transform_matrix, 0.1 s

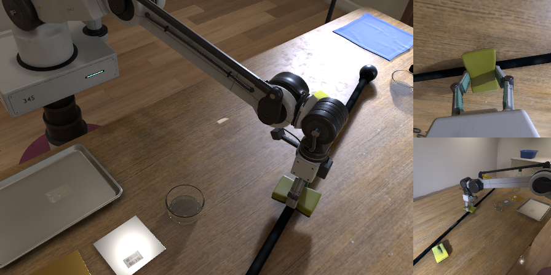R 915 245 53, 0 0 -100, -31 95 0, 55. Base. Camera 1187 -327 829, -51 47 -72, 64 77 6
matrix: -0.952 -0.306 -0.002 0.915 -0.306 0.952 -0.004 0.245 0.003 -0.003 -1.000 0.053; gripper: 0.055
base: 0.000 0.000 0.000

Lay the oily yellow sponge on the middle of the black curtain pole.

matrix: -0.952 -0.306 -0.002 0.912 -0.306 0.952 -0.004 0.244 0.003 -0.003 -1.000 0.055
